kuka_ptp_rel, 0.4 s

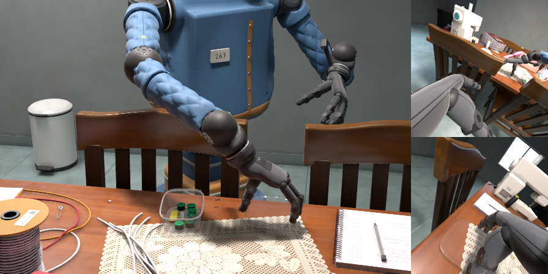R joints 83 34 -88 43 -64 50 131, 695 -298 813, -3 5 -100, 71 71 1, 94, tips 17 -13 122, 28 97 124, 6 97 124, -17 97 121. L joints 27 29 -28 125 51 -70 66, 455 45 898, -20 -79 -58, -97 10 21, 96, tips 17 13 122, 29 -106 124, 6 -107 125, -18 -107 121. Torso joints 302. Camera 1564 -1033 1429, -78 51 -37, 55 83 -1

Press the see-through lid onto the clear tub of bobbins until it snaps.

R: PTP_REL {A1 4.46, A2 8.51, A3 0.05, A4 10.17, A5 -0.59, A6 4.69, A7 1.60}
R: GRIP(79.0)
R: SET_ring({ring_x 0.1, ring_y -1.0, ring_z 0.4})
